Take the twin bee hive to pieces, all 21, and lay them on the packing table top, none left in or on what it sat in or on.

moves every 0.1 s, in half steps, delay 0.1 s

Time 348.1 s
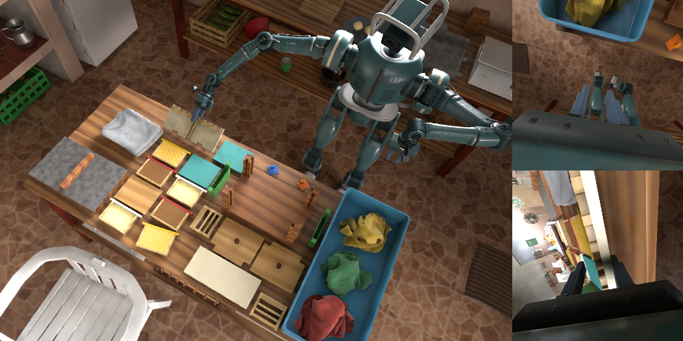C562 R450872510460556427528583549049e532803575 L663825436499600500413499549030e738767429

hold
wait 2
R501506503
R504512506499500502500
R505518508
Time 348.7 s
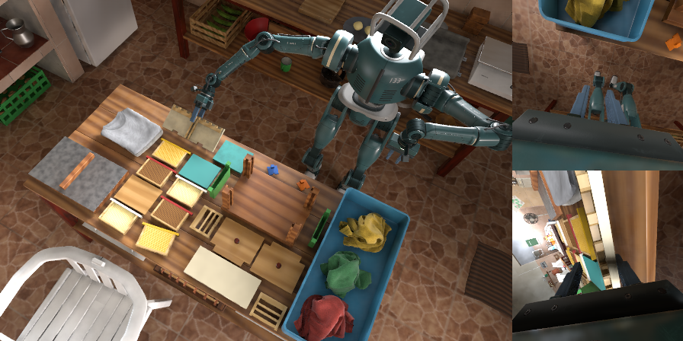C562 R451873510460556427528583549058e532804575 L663825436499600500413499549030e738767429

R505522508
R504526506
R504526506
R505522510
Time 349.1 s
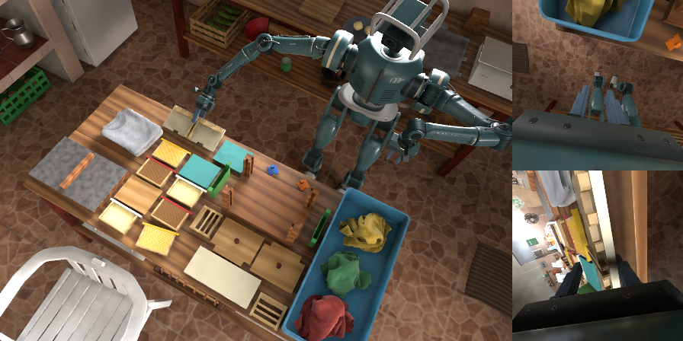C562 R452877512460556427527583549058e533806575 L663825436499600500413499549030e738767429

R506514517
R510508523
R513502527
R513500527
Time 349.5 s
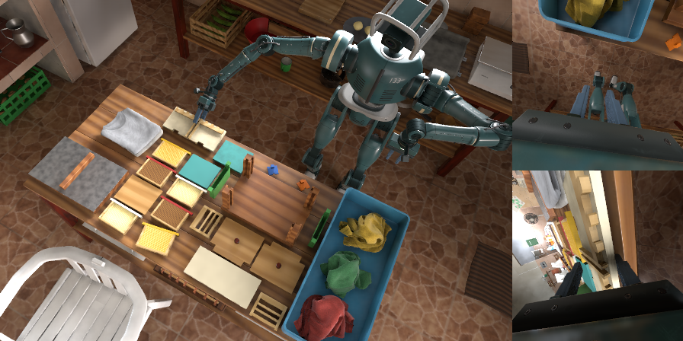C562 R453881515460556427527583549058e533807576 L663825436499600500413499549030e738767429

R514494525
R516476525
R518452526
R515432527
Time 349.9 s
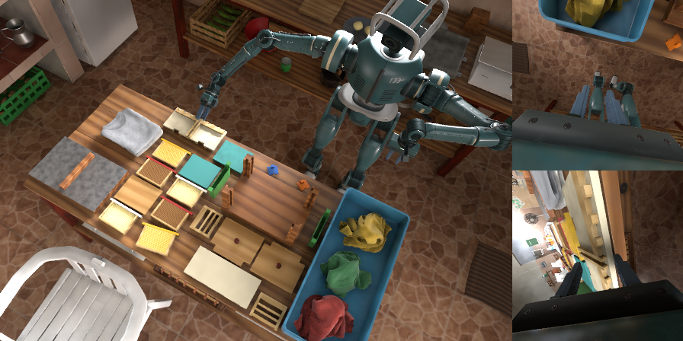C562 R456877521460556427527583549058e535799583 L663825436499600500413499549030e738767429

R514428525
R509452516
R504482506
hold
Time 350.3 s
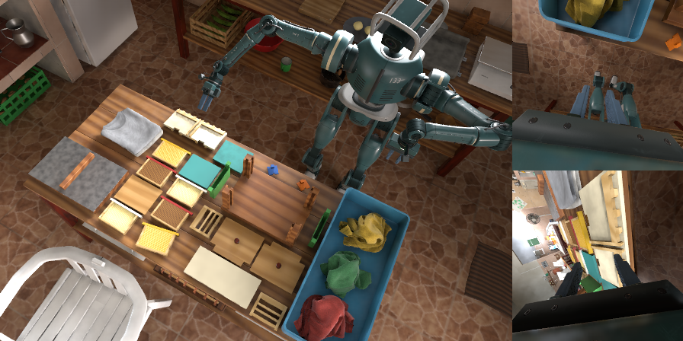C562 R459866525459556428527583549058e537790588 L663825436499600500413499549030e738767429

hold
hold
hold
R501488496500506494503
R504478495502514488507
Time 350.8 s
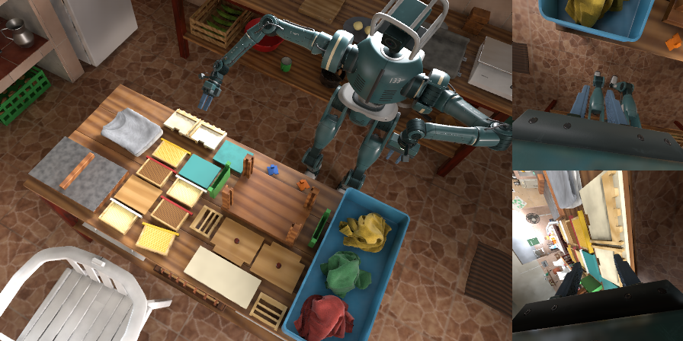C562 R459866525460556427527583549058e537790589 L663825436499600500413499549030e738767429

R507466494502520484500
R509464493501524481512
R505460491502526479500
R506458490502526479510
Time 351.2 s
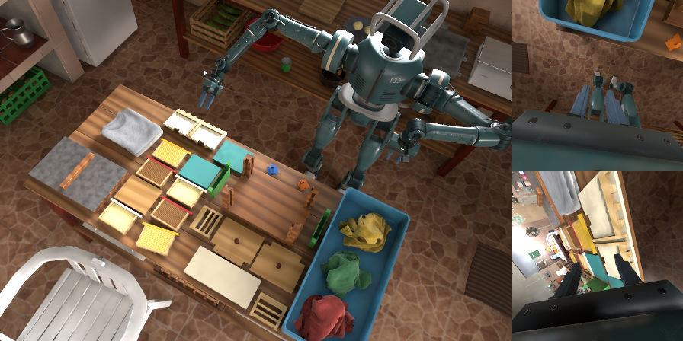C562 R460860524457561433542579545064e538784591 L663825436499600500413499549030e738767429

R505456491502526479500
R508456490502528477504
R511458489502528477500
R511460489500526477504
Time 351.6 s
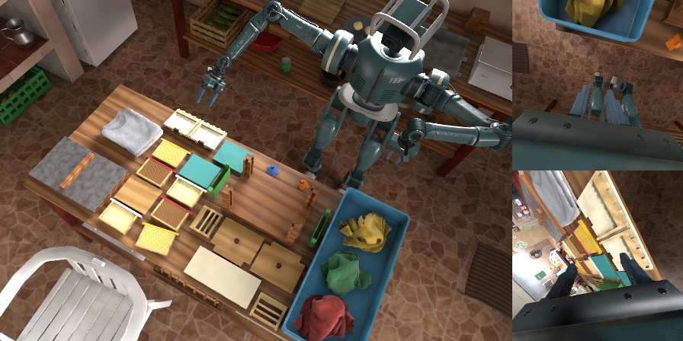C562 R461851522455568443561571536078e538770587 L663825436499600499413499549030e738767429

R510462491500526477500
R512462492502526477503
R514464490502526477500
R514466490502526479504e515446444
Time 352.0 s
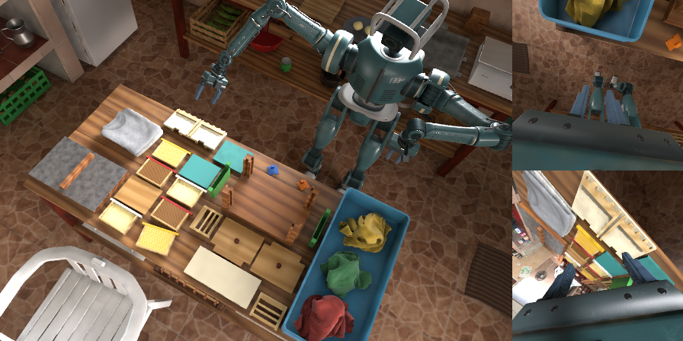C562 R464842520457577453579557522085e540751572 L663825436499600499413499549030e738767429

R514470492502526479500
R514470492502526479503
R514468492502526477500
R515468493502526477503
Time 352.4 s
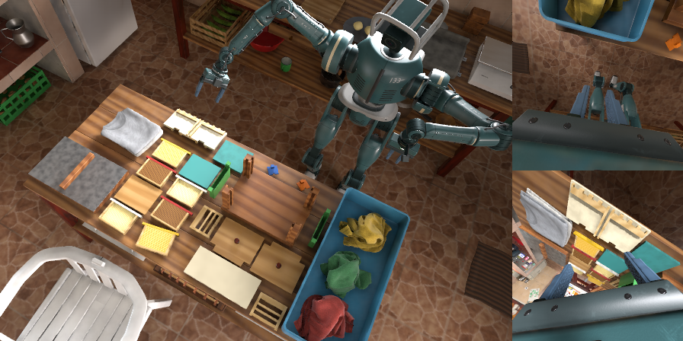C562 R467836518460583461589546508092e543744563 L663825436499600499413499549030e738767429

R516466491502526477500e520472448
R514466490503526480504e518478458
R514466490503526480500
R516466491502528477503e513486471
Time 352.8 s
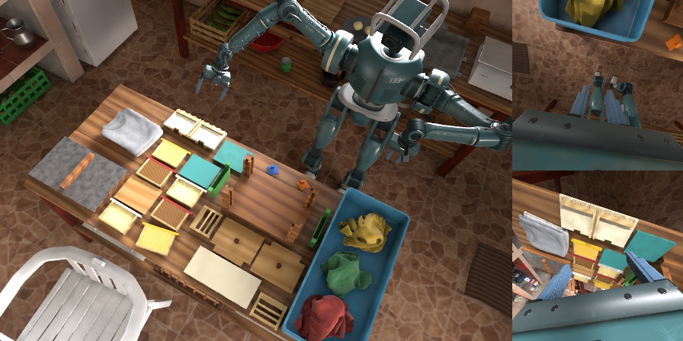C562 R470829516467589469595531491099e547738552 L663825436499600500413499549030e738767429

R514466490502528477500e510490480
R514466490502526479503
R514468490502526479500e505496487
R514470490502526479503e501500496
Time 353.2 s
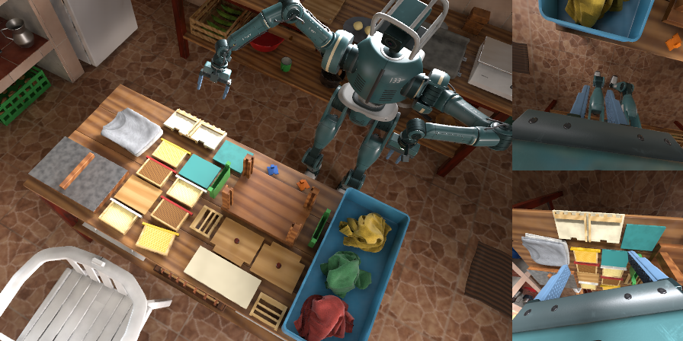C562 R473822514476594476595517472105e550735546 L663825436499600499413499549030e738767429

R512472492501522481500
R511476494502520484500e497502497
R510480495501516485500
R508486497500512489500
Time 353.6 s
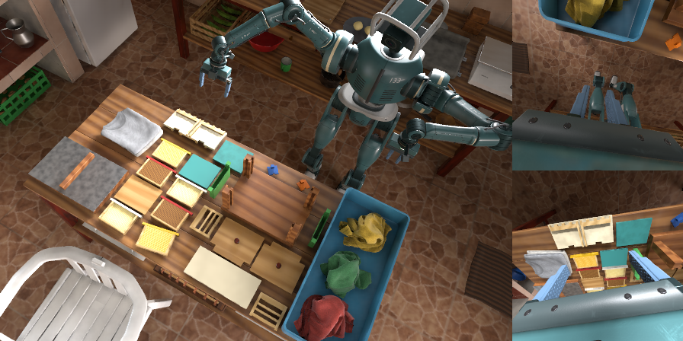C562 R476816513487597481589503455108e550735545 L663825436499600500413499549030e738767429

R503492497500506494500
hold
hold
hold
